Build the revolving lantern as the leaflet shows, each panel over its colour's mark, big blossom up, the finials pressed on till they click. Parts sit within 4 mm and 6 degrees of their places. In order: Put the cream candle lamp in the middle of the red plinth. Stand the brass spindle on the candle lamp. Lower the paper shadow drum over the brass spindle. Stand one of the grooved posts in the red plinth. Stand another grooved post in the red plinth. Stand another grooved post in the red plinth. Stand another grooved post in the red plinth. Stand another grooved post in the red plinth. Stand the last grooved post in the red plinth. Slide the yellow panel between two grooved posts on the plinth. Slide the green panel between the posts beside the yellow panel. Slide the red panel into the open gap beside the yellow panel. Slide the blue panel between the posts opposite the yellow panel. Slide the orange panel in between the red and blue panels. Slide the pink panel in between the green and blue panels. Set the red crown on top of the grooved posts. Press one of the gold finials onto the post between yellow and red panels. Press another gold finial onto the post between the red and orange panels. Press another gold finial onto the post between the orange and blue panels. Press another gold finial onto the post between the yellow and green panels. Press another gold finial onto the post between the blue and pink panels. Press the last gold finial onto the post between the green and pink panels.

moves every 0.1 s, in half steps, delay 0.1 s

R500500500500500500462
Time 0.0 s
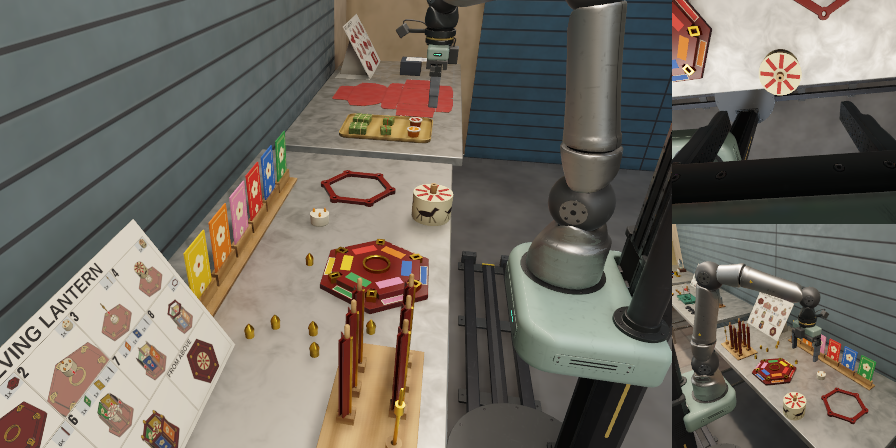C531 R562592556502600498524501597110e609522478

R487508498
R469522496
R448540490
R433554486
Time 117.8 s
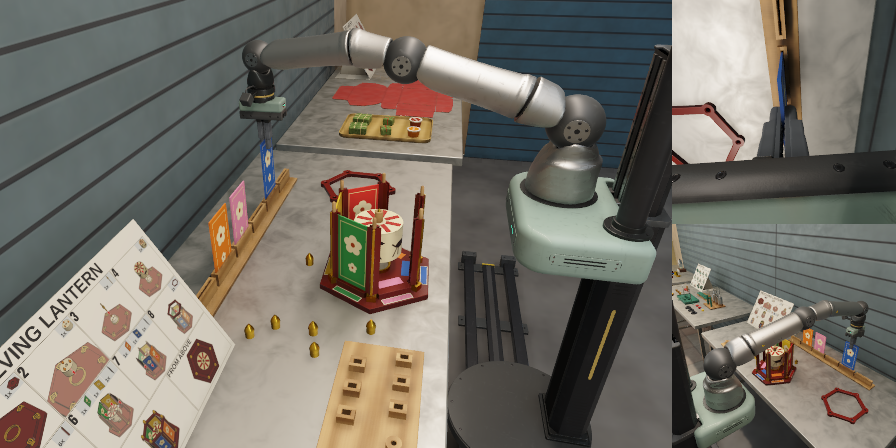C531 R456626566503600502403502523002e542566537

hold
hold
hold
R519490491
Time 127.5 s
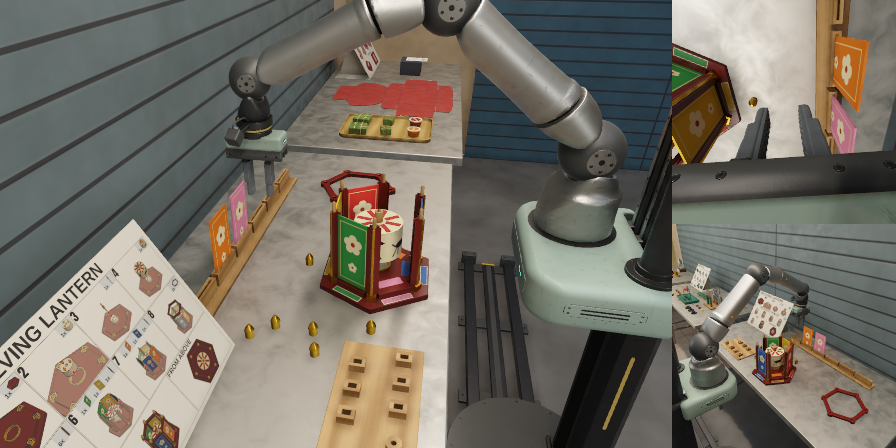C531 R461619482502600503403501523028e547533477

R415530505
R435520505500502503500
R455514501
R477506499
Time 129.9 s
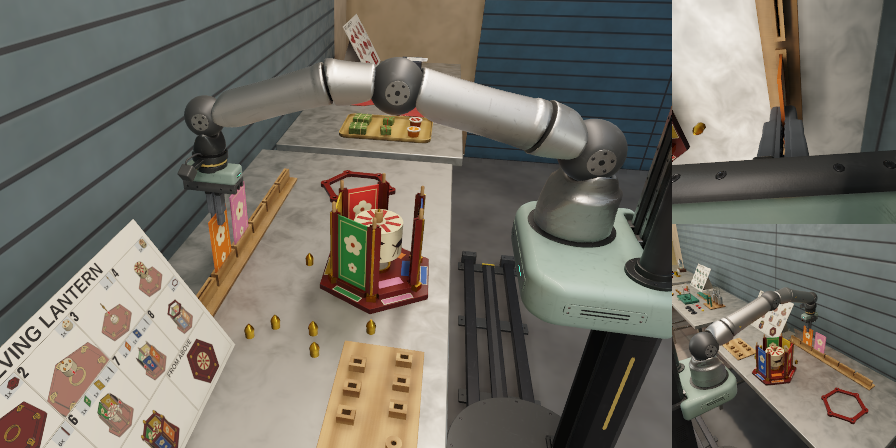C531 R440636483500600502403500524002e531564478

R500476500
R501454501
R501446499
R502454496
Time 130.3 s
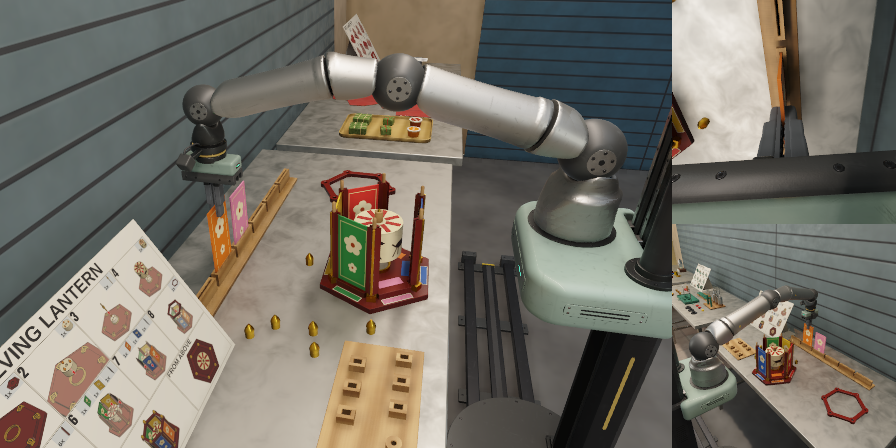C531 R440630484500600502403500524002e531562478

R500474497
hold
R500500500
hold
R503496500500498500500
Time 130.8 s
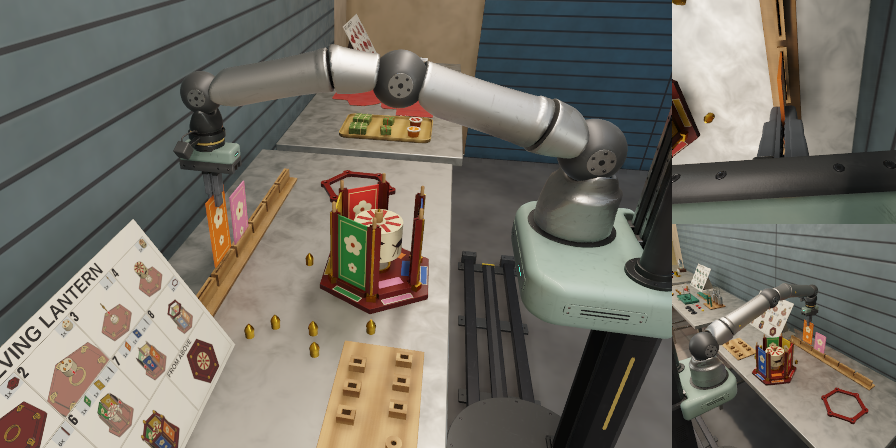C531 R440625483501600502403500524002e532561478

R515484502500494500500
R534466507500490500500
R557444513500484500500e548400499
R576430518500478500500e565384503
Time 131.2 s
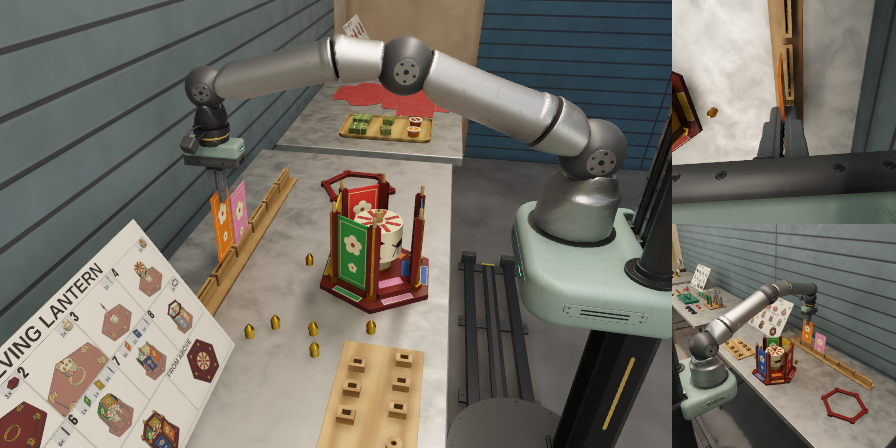C531 R444621484500600502402500520002e535553478

R590426518501474499500
R597428517501468499500
R601426519500464497500
R602424523500464497500
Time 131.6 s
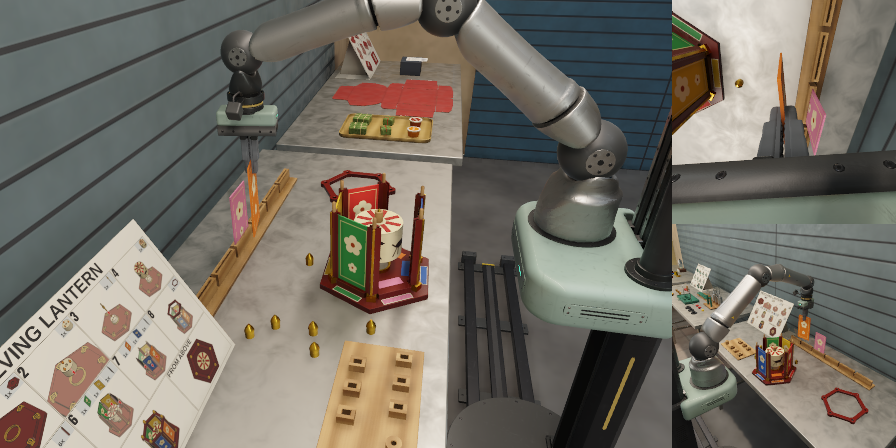C531 R462606487500600503400500500002e552527480

R598430524499462499500
R595438521499460499500
R600442520501460499500
R607446519501462499500
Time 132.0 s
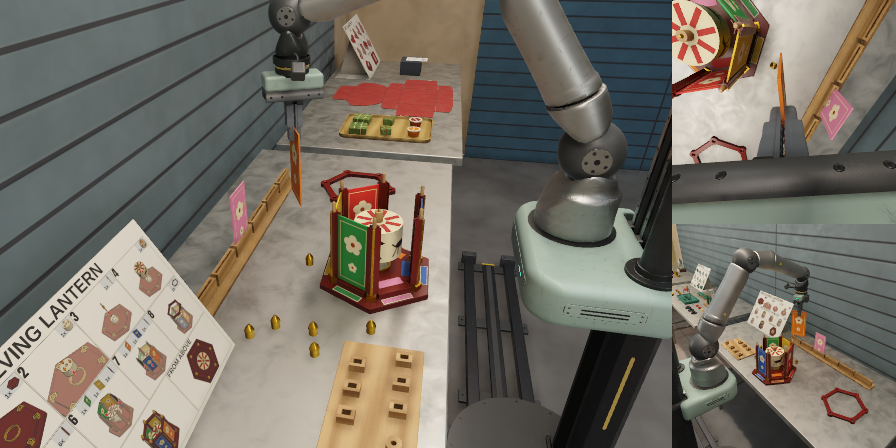C531 R484591491499600502404500471002e573511482

R614454521500462497500
R618466523500462497500
R621482523499466499500
R619496524499468499500
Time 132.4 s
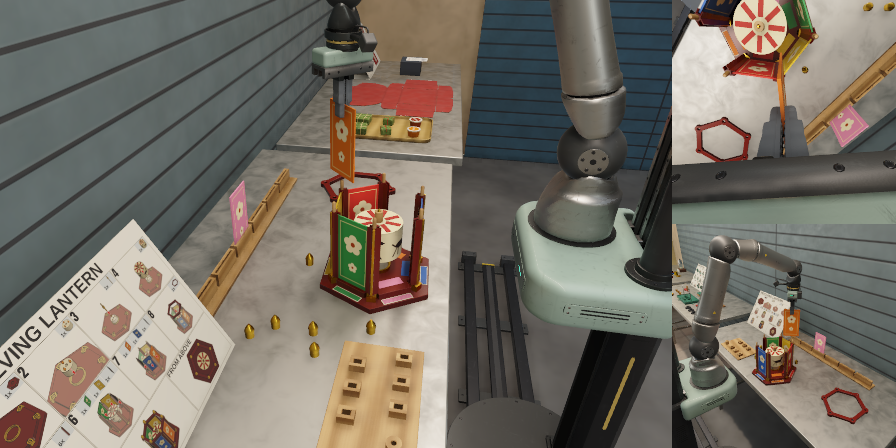C531 R509581495499600503417500445002e596500479

R609510522501472499500
R594518517501478499500
R570522512499484499500
R545520508499490499500
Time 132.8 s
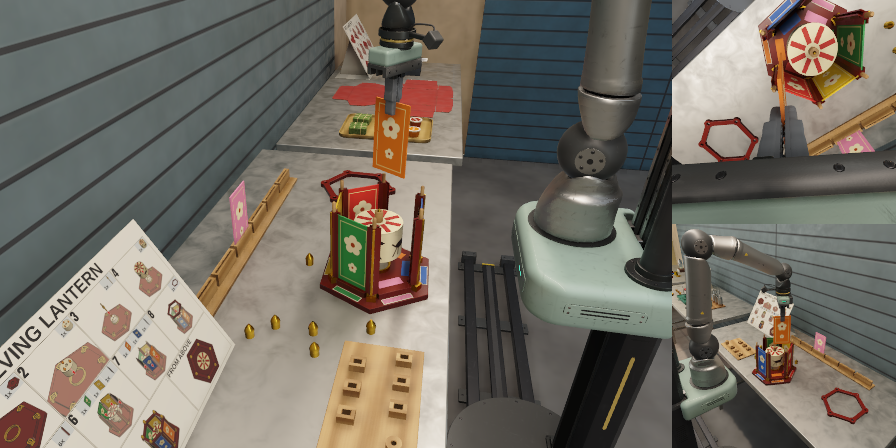C531 R533583499498600503430500429002e616497473

R521512502
hold
hold
hold
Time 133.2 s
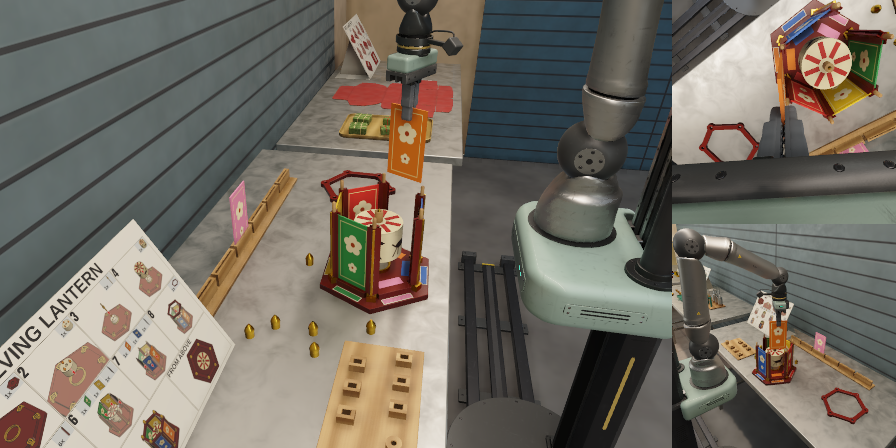C531 R539585500498600502433500426002e619497471

R500512500
R500524500500498500500
R497524500
R497518500
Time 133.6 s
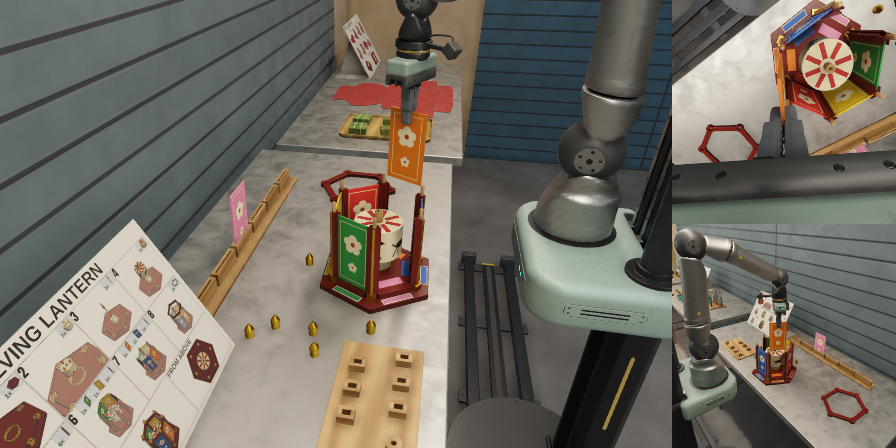C531 R539588500499600502434500425002e618497472

R499516499
R499514499
R499516499
R499522499
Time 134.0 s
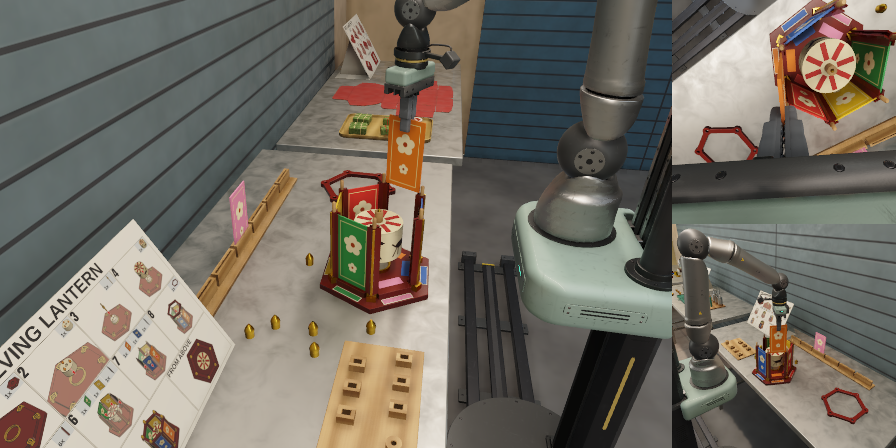C531 R539592500498600502434500425002e617497472

R499536499
R500548497
R500558500
R501562504
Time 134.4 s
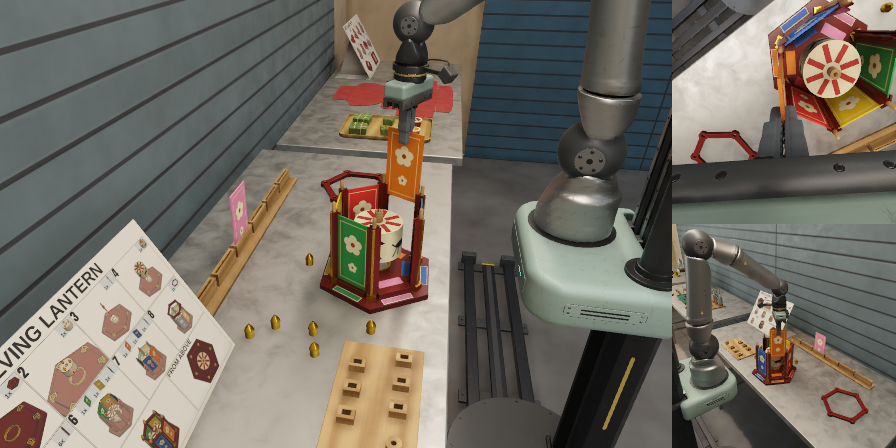C531 R539599500499600502434500425002e613497474

R500564503
R500562500501500501500
R500556497
R501548499
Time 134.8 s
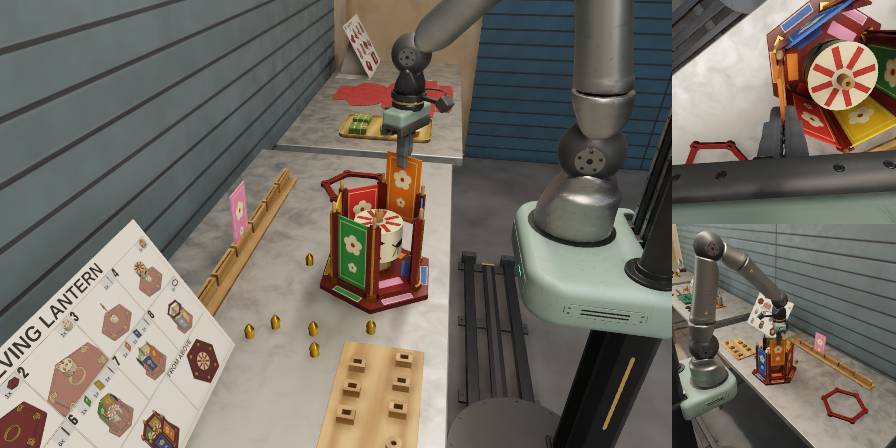C531 R539613500498600502434500425002e605498478

R500542500
R497538500
R497534500
R500530500
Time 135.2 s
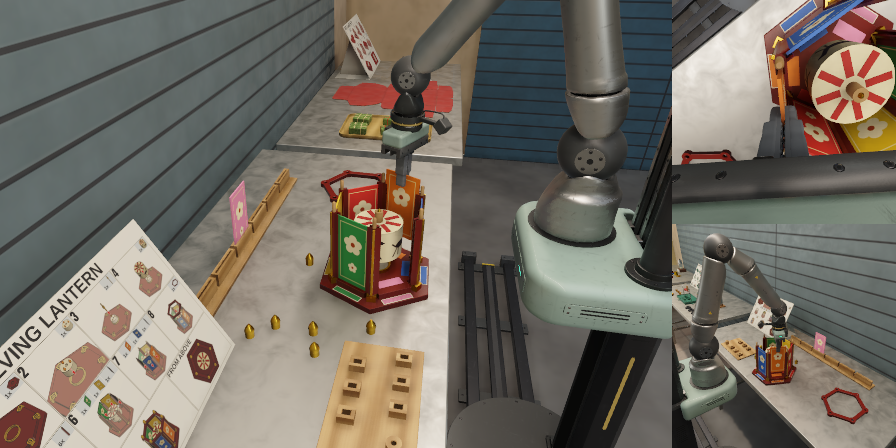C531 R539623500498600502434500425002e598500481

R500526500
R499524501
R500524500
R500520500
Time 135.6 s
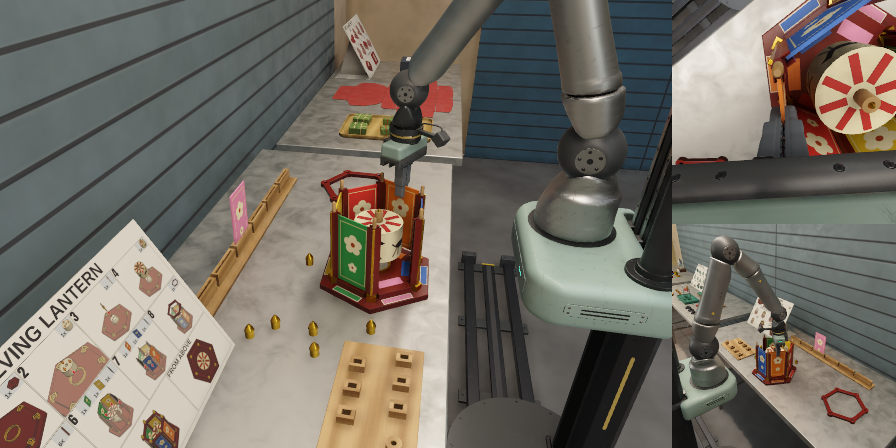C531 R538629500498600502434501425002e593502483

R499512499
hold
hold
R500504500500500500520
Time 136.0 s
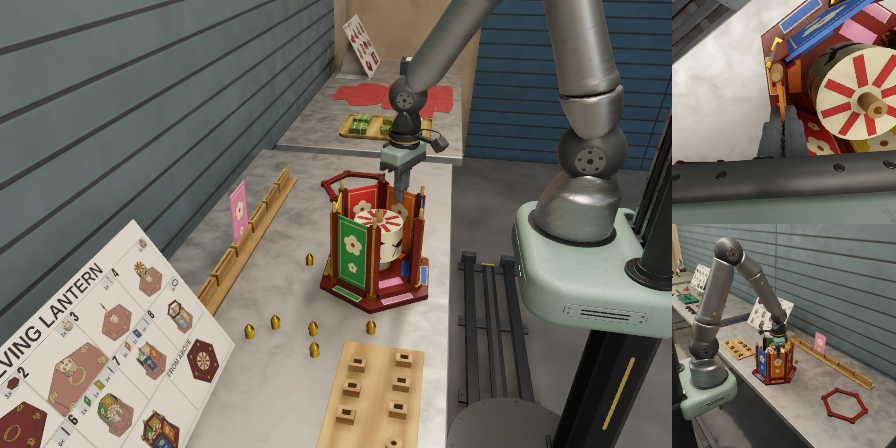C531 R538632500499600502434501425002e591502484

hold
hold
hold
R500500500
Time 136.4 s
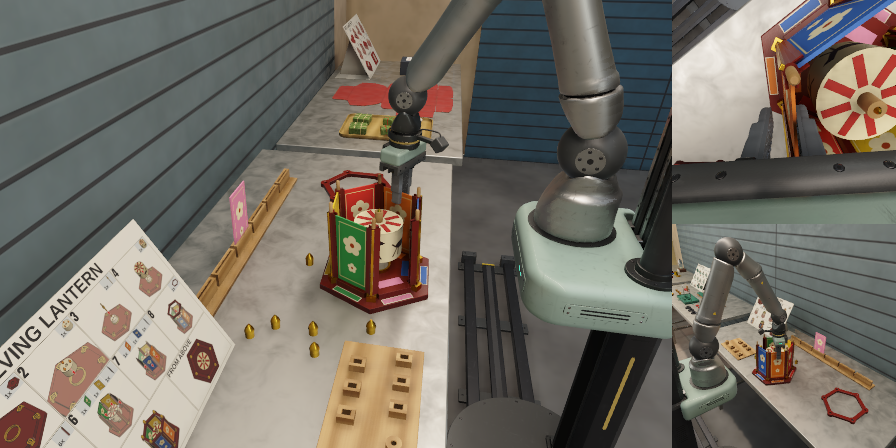C531 R538632500499600502434501425022e591503484

R501482501
R499462501
R483448496500504500500
R464444490500510500506
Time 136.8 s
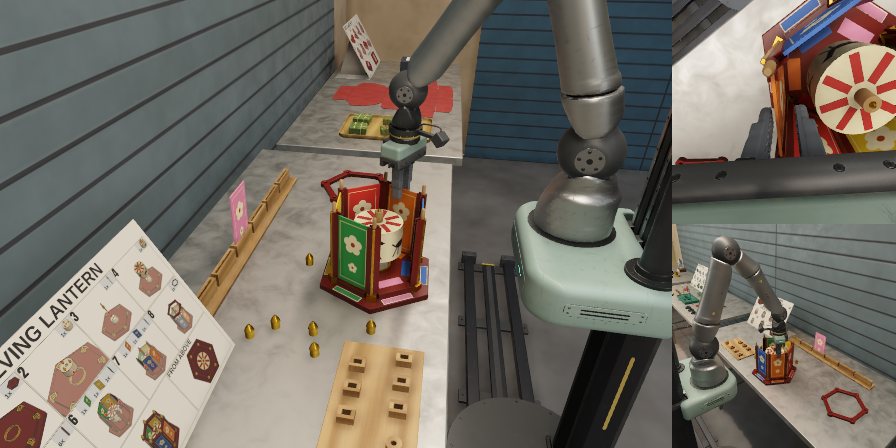C531 R538628500499600502434501425022e594501483

R434448484500520500500
R410454482500528500500
R393466489500534500500
R385476499500538500500
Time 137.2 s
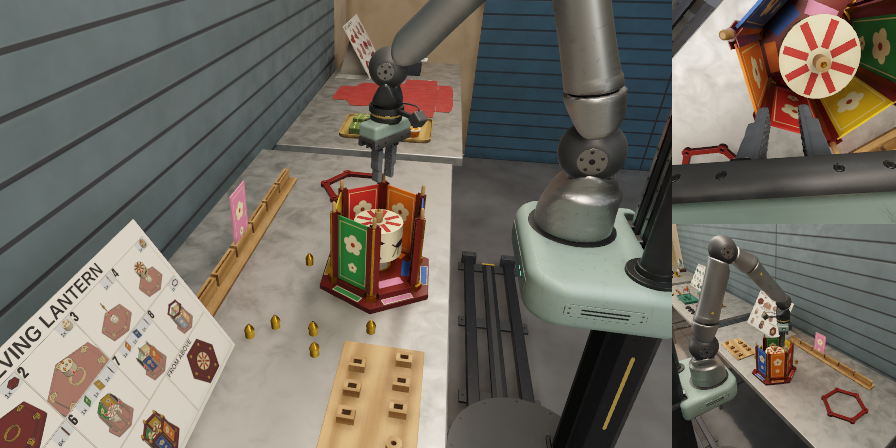C531 R525616497499600503424501435028e593501481

R385488507500540500500
R385498513500542500500
R386504520500544500500e412550504
R387510524500544503500e412558502
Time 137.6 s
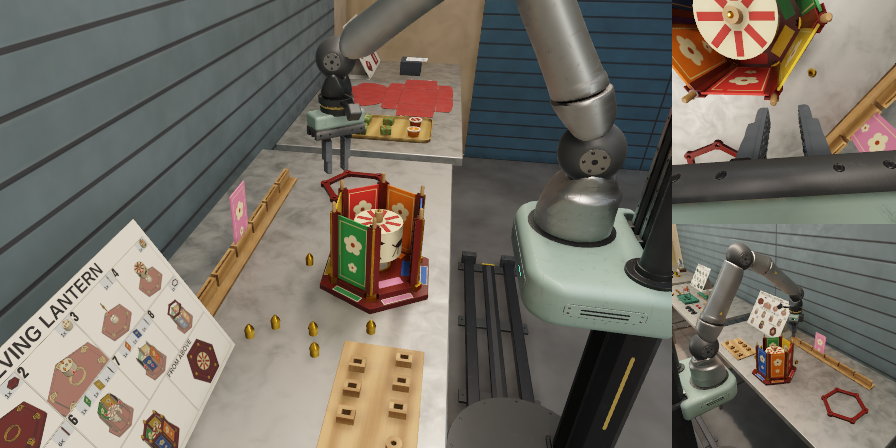C531 R499613499500600503408501461028e576509484

R387516524500544503500
R388520526501544501500
R388528526501540501500
R388534523500536503500
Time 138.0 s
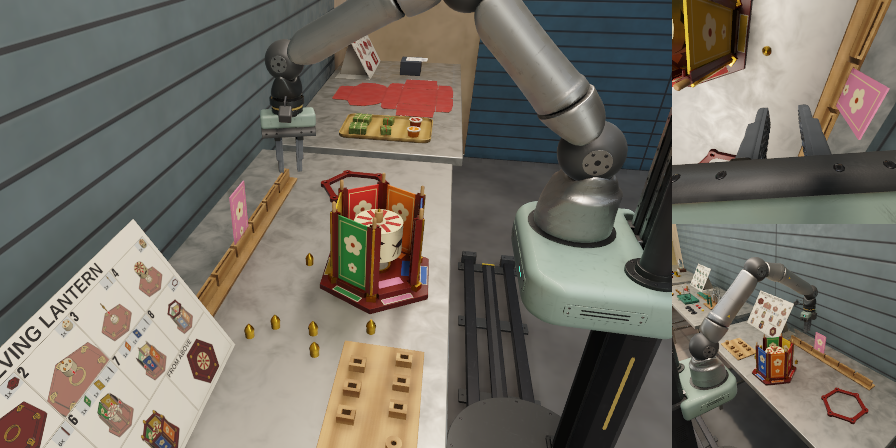C531 R474616504501600503400501494028e556524485

R395534525499532501500
R407532525500526500500
R430526518501518501500
R451518509500512503500
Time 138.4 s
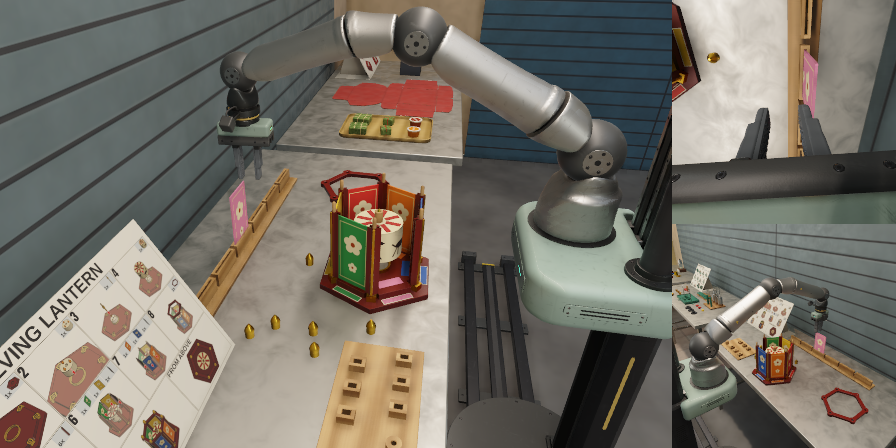C531 R452623510502600502402502519028e539548488

R474508504
hold
hold
hold
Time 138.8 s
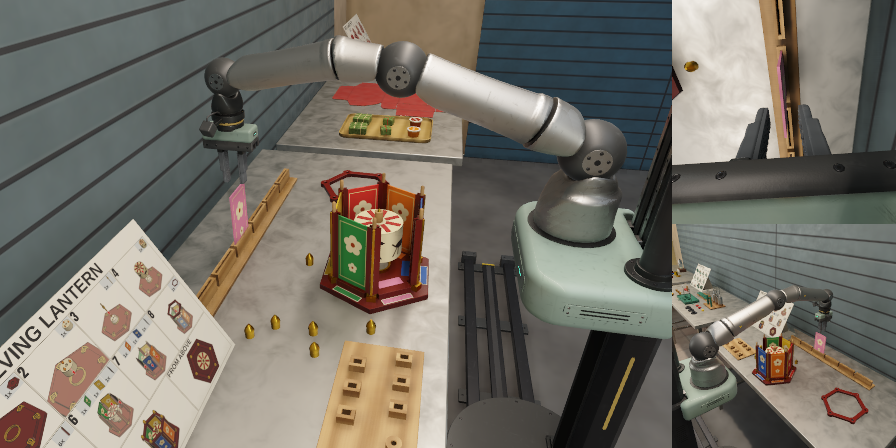C531 R445625511501600502403501524028e534559490

R501526499
R503550497501498501500
R500552497
R497540500
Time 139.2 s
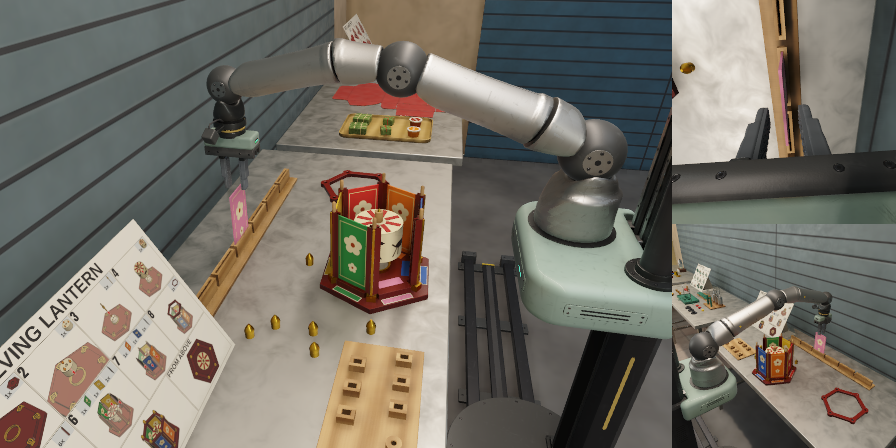C531 R445631511501600502403500523028e534559489

R499524501
hold
hold
R500500500500500500472
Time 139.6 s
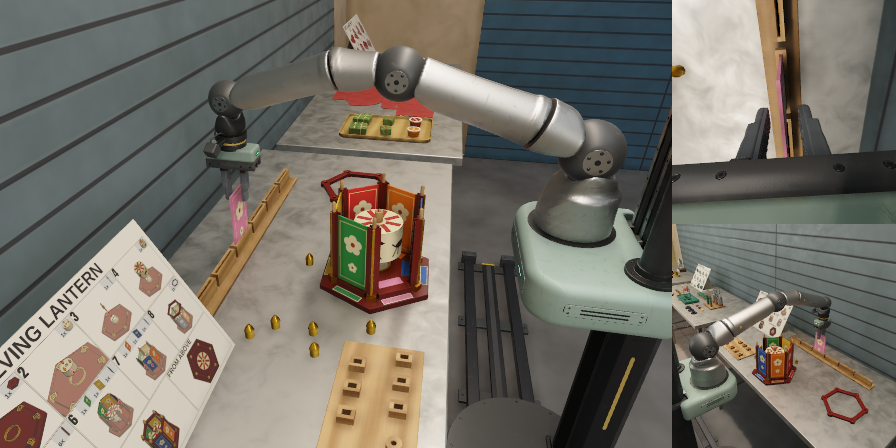C531 R445636511500600503403500523028e533561489

R500500500
hold
hold
R500496500
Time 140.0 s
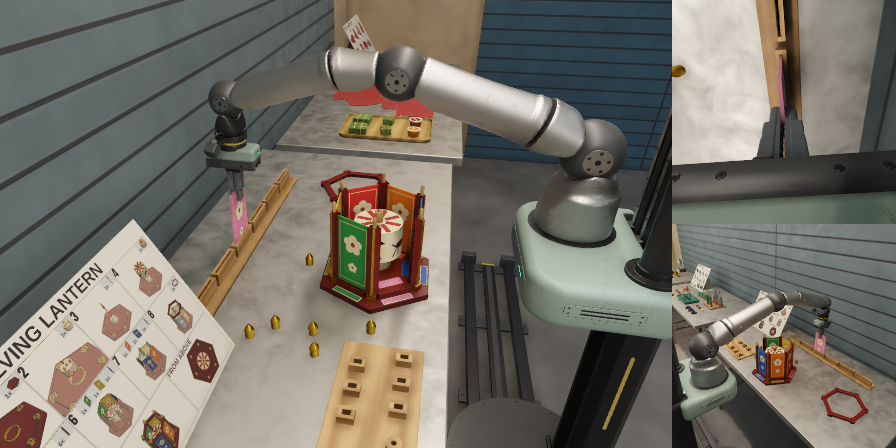C531 R445636511500600503403500523002e533561489

R503478500
R504458499
R503450497
R501454499
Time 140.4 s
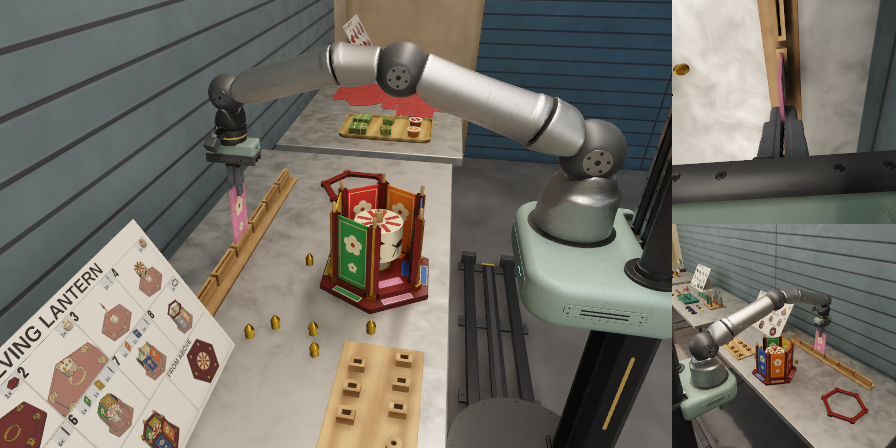C531 R446632511500600503403499523002e534558489

R501472499
hold
R500500500
hold
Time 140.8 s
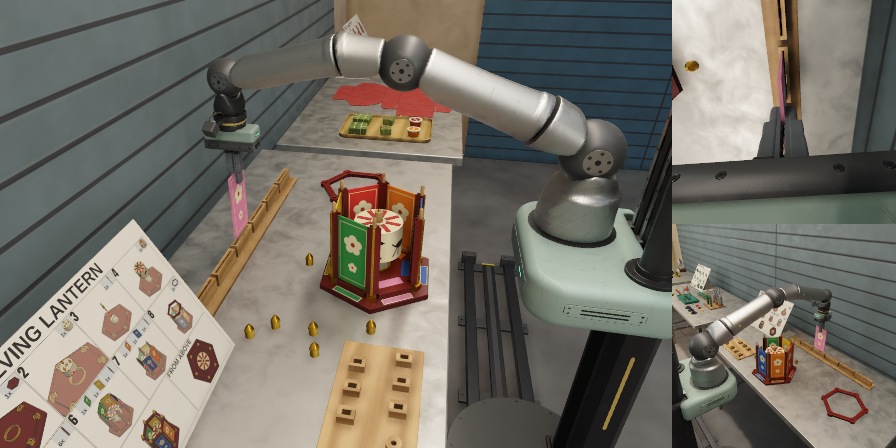C531 R446625510500600503403500523002e535556489

R501496499500502500500
R515482492500504500500
R532466482500508500500
R551444470500516500500
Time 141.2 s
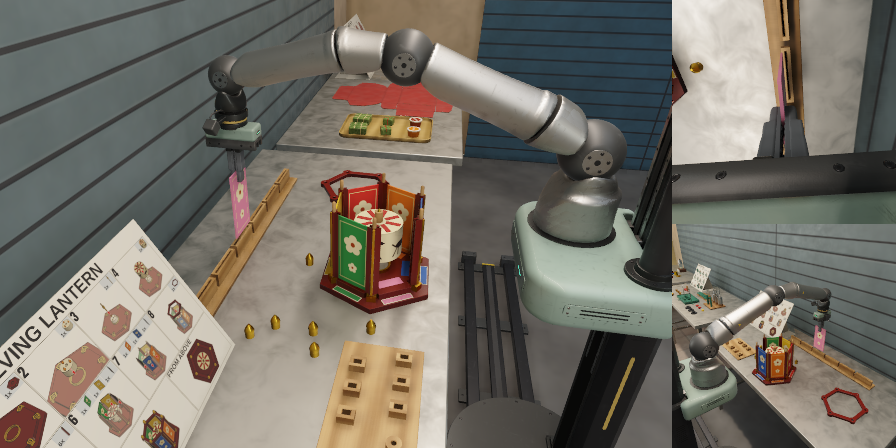C531 R448623509500600502403500525002e536554488

R566430459500522500500
R574422457499526499500e564398458
R577424460500528497500e568410459
R581430458500532497500e575418464
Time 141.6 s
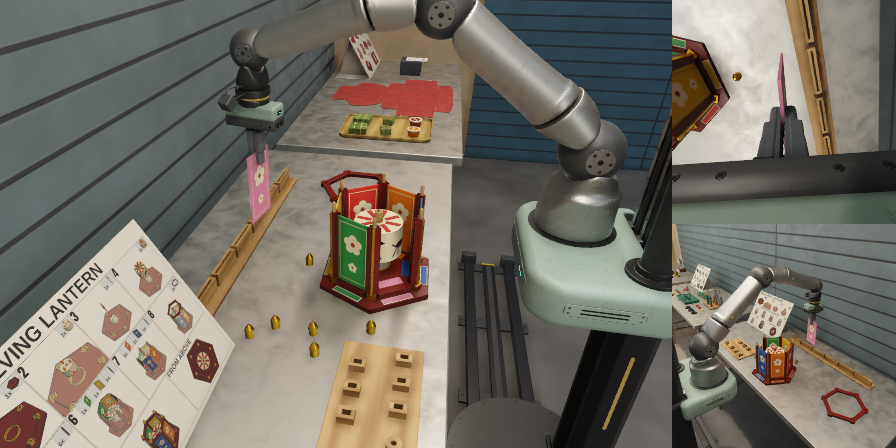C531 R462607501500600502409499542002e548532481

R586434454499534499500e579424465
R589432452499536499500
R591432452500536497500
R596438454500536497500
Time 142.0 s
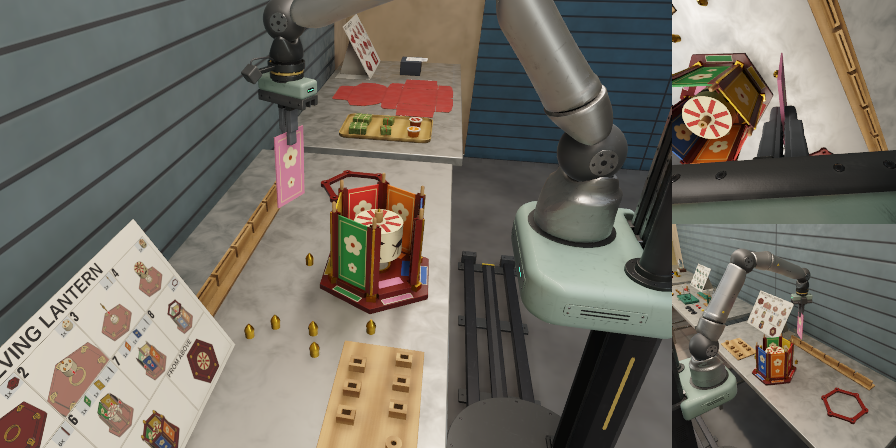C531 R481593491501600502423500564002e566514474

R597446452500536497500
R597456449500536497500
R599466445499534499500
R605480443499532499500
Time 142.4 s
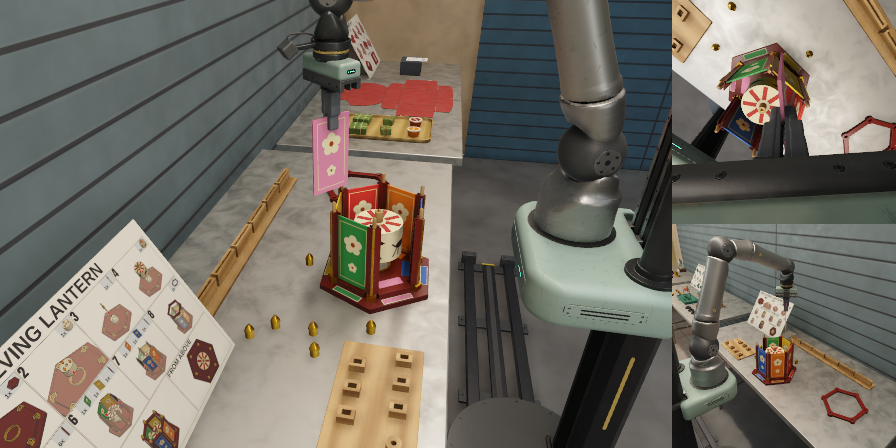C531 R503582480502600501443500582002e588503469

R607494443500530497500
R599510448500526497500
R586522457500522497500
R562524468499514499500
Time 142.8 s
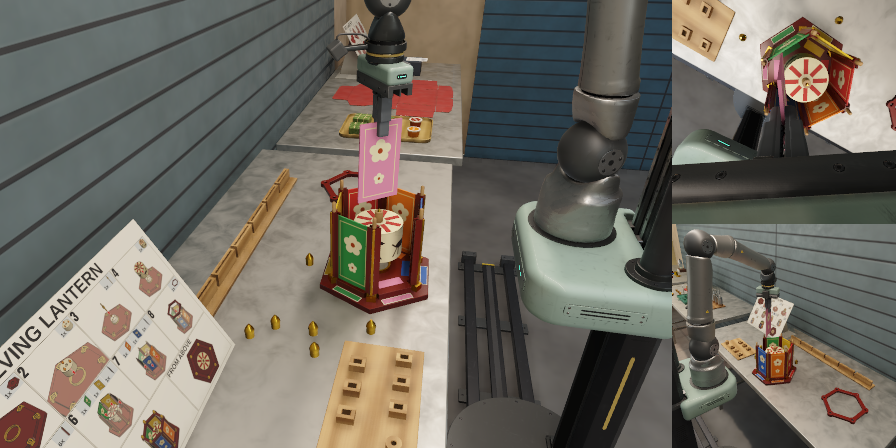C531 R525582469502600500462501592002e610497470

R539518478500508500500
R520510490
hold
R499500499499500499500
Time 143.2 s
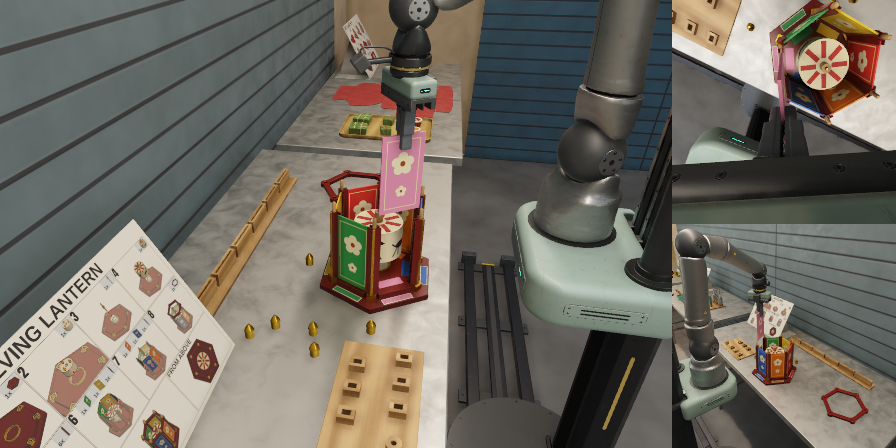C531 R533586465503600500467501594002e618497472

hold
hold
R499512501501502501500
R499524501
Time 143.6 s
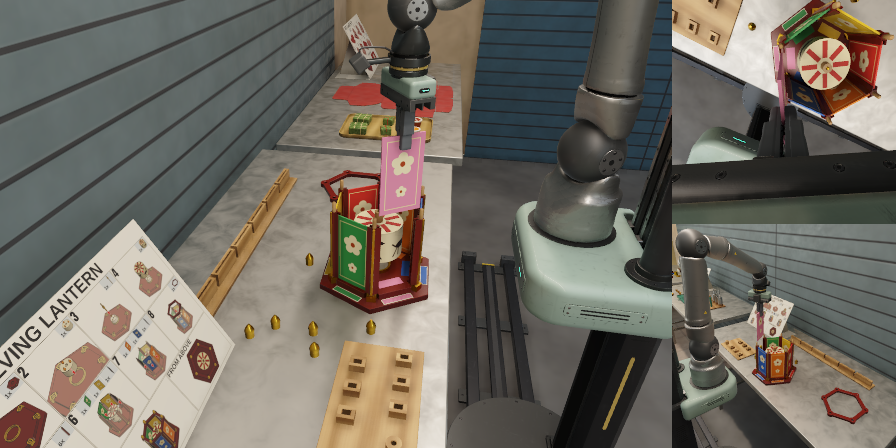C531 R533586465503600500467501595002e618497472

R501526501500502500500
R501522501
R500516500
R499514499
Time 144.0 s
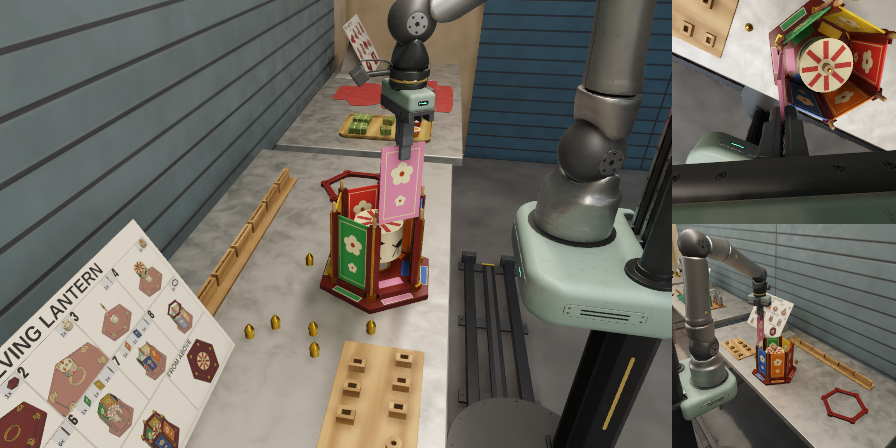C531 R533591465503600500469501595002e616497471

R500516497
R501524499
R500536500
R501546501
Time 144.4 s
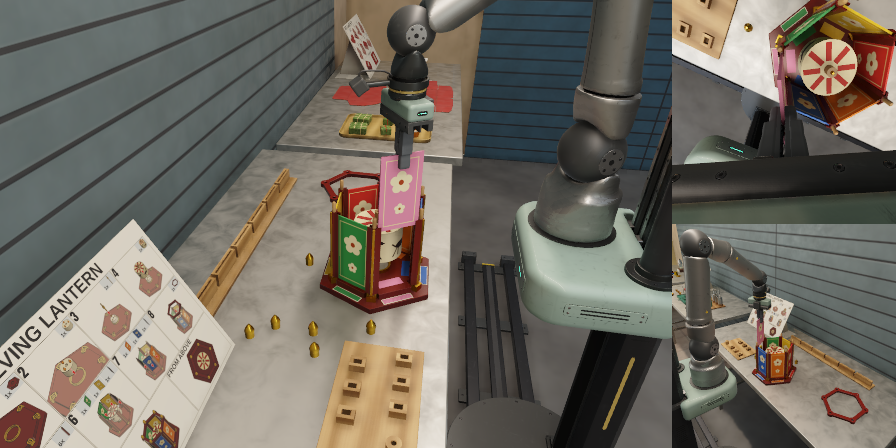C531 R533596465503600500469501595002e614497471

R503558503
R503564503
R501566501
R501562499
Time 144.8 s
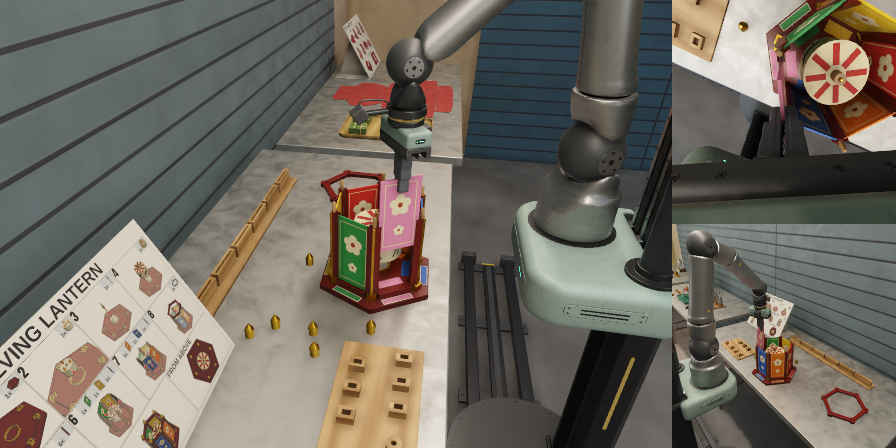C531 R533609465503600500469501595002e607498469

R501554499
R501546499
R501542499
R500538497
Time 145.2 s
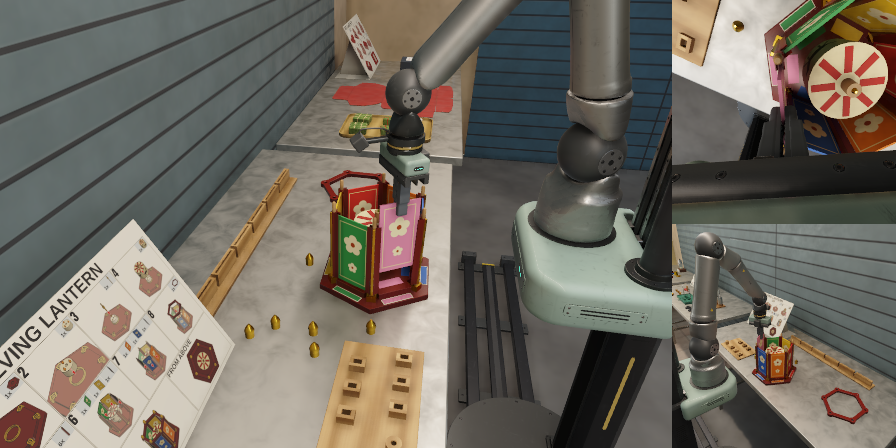C531 R534620465503600500469501595002e599499467

R499532499
R497528500
R497524500
R497524500
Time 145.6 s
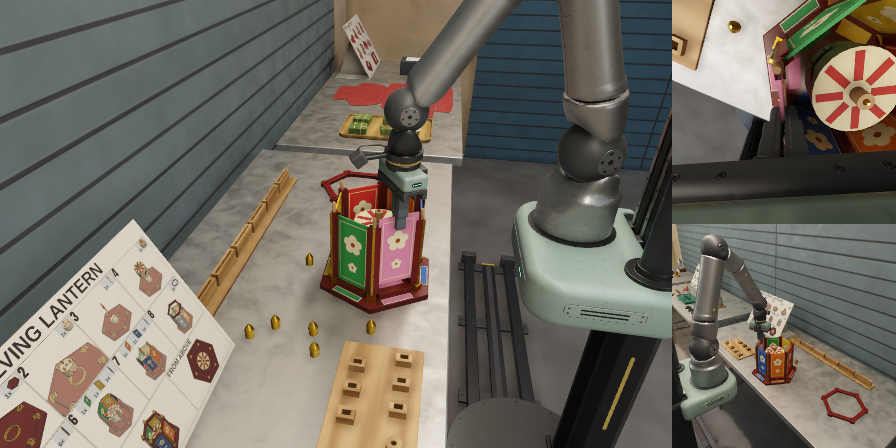C531 R533628465503600500469501595002e593501466

R499524501
R499522501
R500512500
R500506500
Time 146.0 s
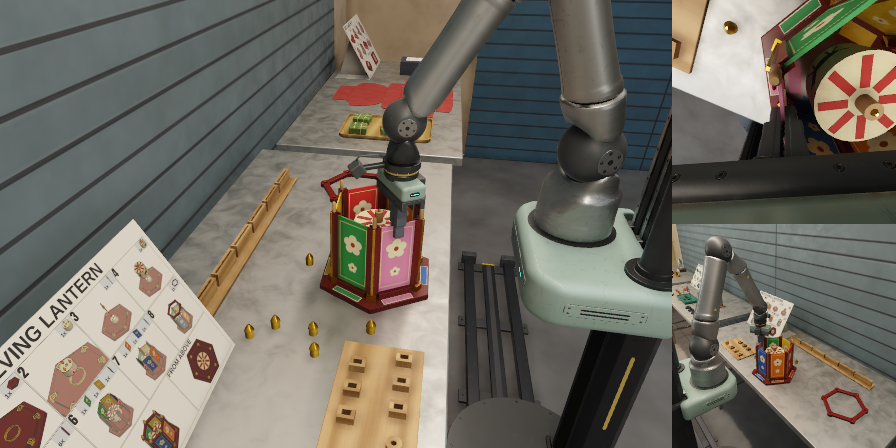C531 R533632465503600500469501595002e588503465

hold
hold
R500506500500500500520
hold
hold
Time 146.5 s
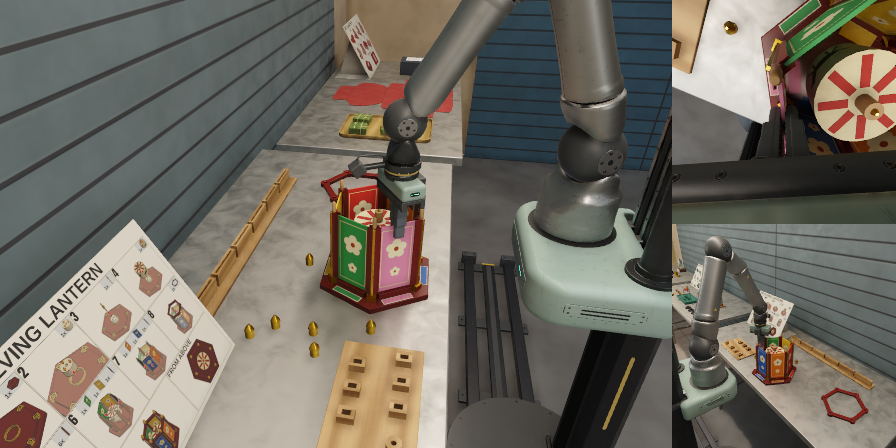C531 R533632465503600500469501595020e588503465

hold
R500486500
R500464500
R498450510500502500500
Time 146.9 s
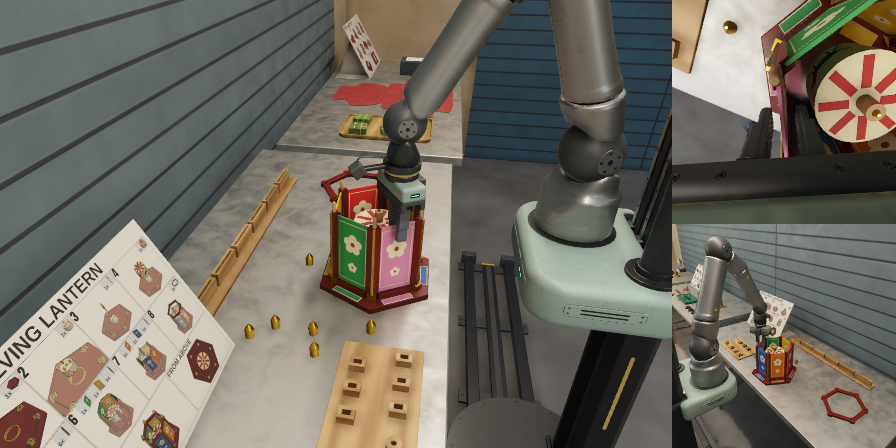C531 R533632465503600500469501595022e589503465

R492448527500508500500
R482452552500516500520
R475460580500524500500
R468470602500530500500
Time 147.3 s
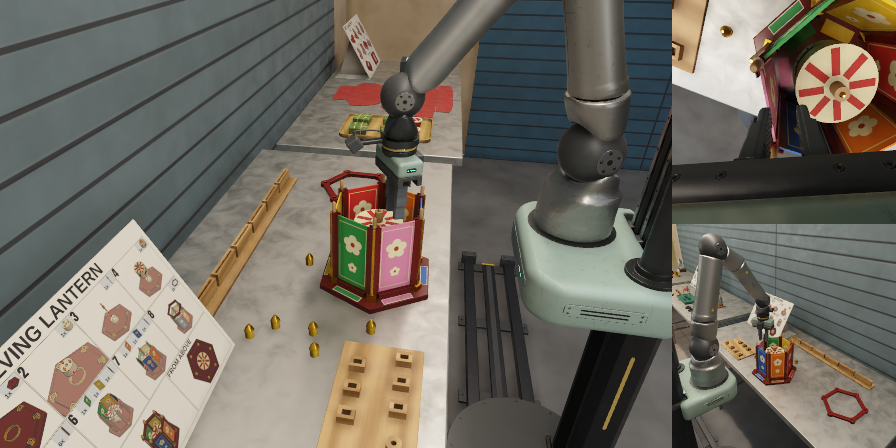C531 R531621471503600500475501597040e596500468

R462482610500536500500
R462492613500540500500
R463498614500542500500e450518516
R465504616500542500500
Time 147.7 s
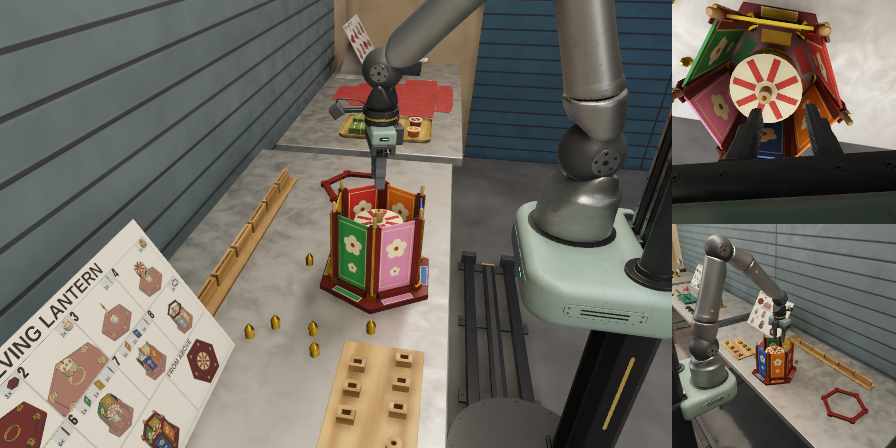C531 R524616494502600499501501600042e591502473

R465512613503544500500
R468522613503548500500
R468530613500548500500
R469538612500548500500
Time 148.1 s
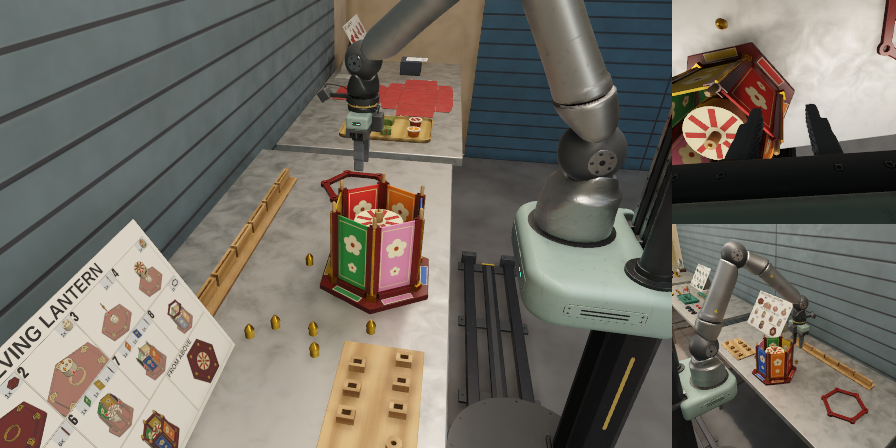C531 R517618519502600498535501594042e577508478

R471546608501548501500
R470550603501546501500
R468552602501546501500
R468556599501546501500
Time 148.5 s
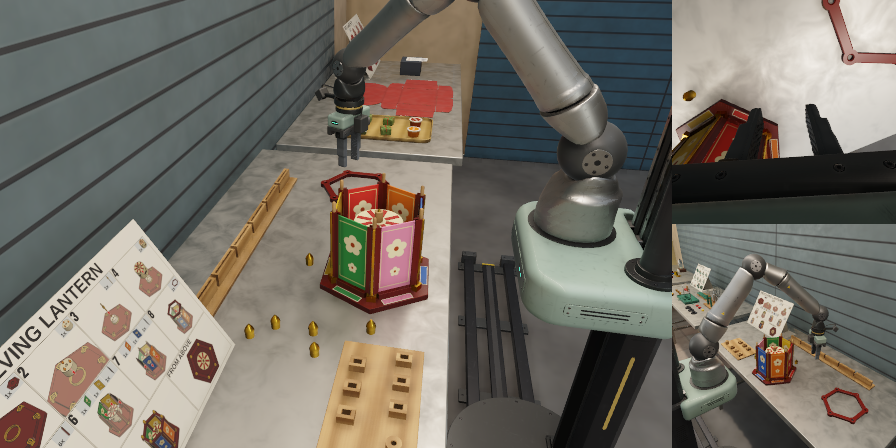C531 R511628543502600497566501575042e562520489

R471560596501544501500
R473564595501542501500
R473568595501538501500
R473566589501534501500
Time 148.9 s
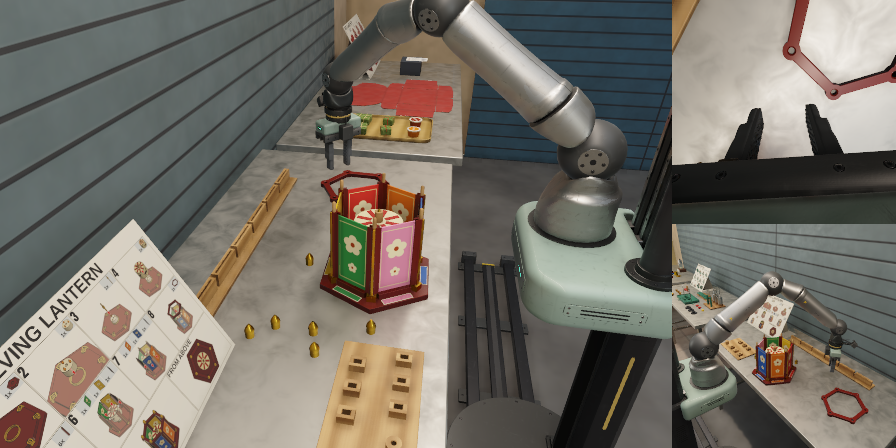C531 R505641565501600497587501549042e550537503

R475562580501530501500
R479550563501522501500
R484536545501514501500
R489520526501508501500
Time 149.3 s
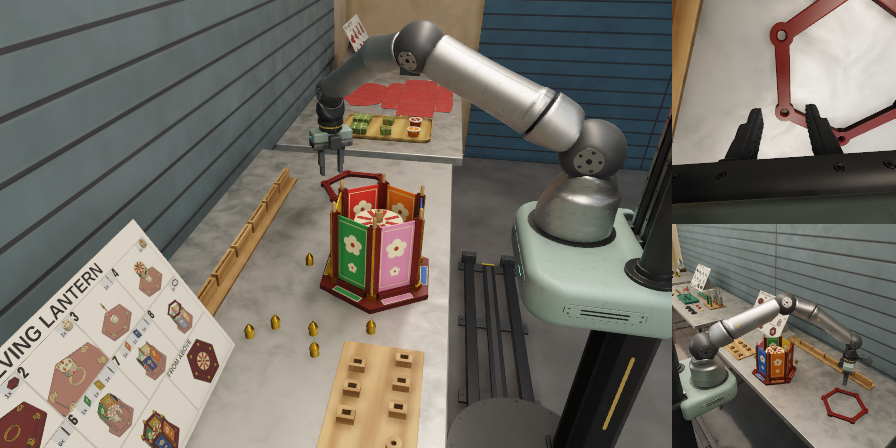C531 R500654582500600497596501528042e545556516

R495508510
hold
hold
hold
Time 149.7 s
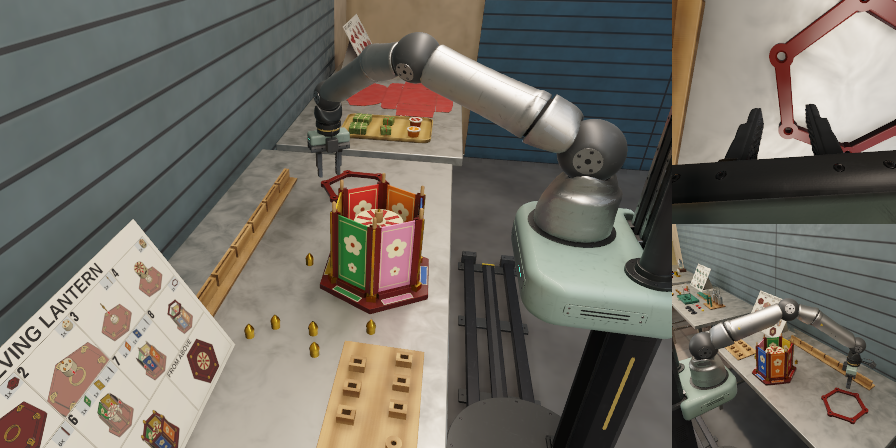C531 R499657585500600498597501525042e545561518

R500520503
R501540504499500501500
R501552504
R500550503500500500500
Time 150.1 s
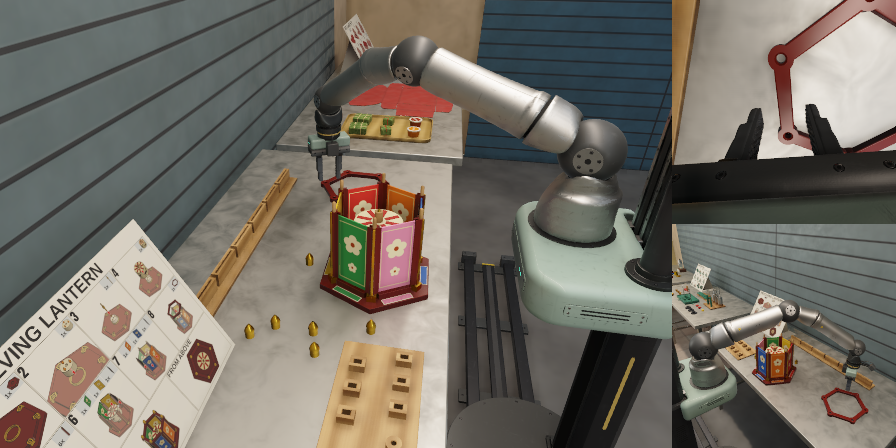C531 R499661586499600497597501525042e545563520

R500542500
R501530499
R501514499
hold
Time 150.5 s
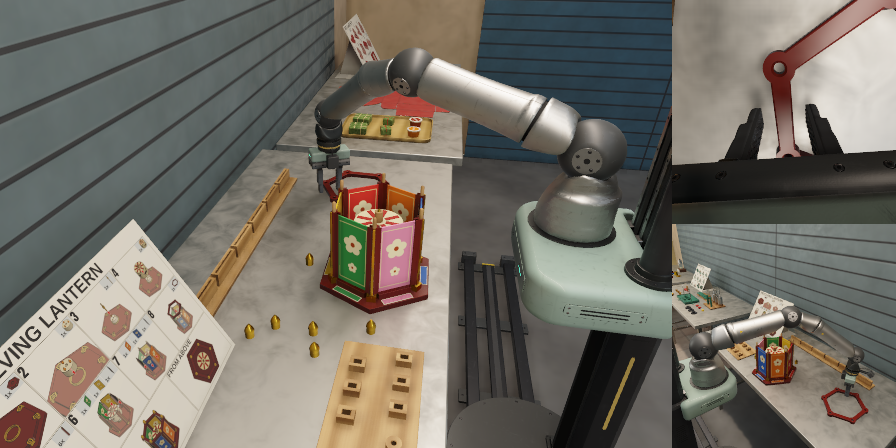C531 R499670586499600497597501525042e544569521

hold
R500500500500500500460
R500500500500500500460
R500500500500500500479
